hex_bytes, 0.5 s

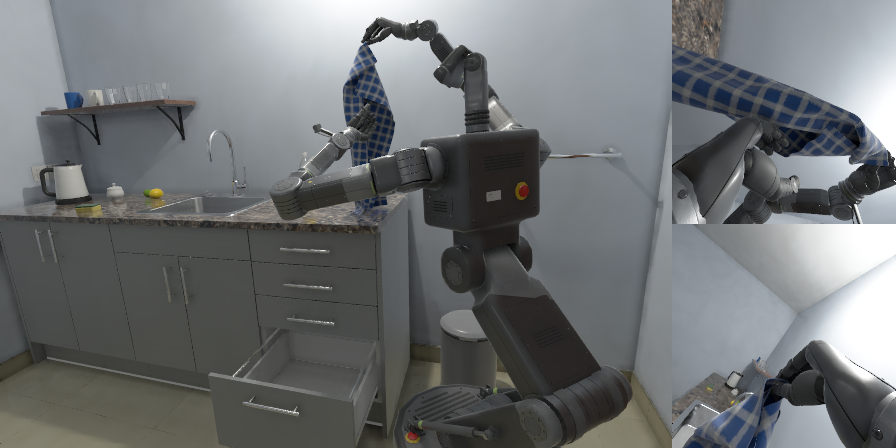R 127 -292 1564, -80 53 28, -50 -85 18, 0, tips 15 40 125, 20 52 126, 3 49 127, -12 47 122, -28 49 109. L 114 -43 1475, 60 -75 27, -11 -41 -91, 47, tips 15 -16 124, 21 -78 126, 4 -78 126, -13 -78 122, -28 -80 109. Camera 1250, -1 24 97, 100 6 0

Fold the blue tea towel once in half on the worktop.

800800800800800800FFF80080080080080080080080080080080080080080080087364993F800800800832800800800800800800800800800800800800800800800
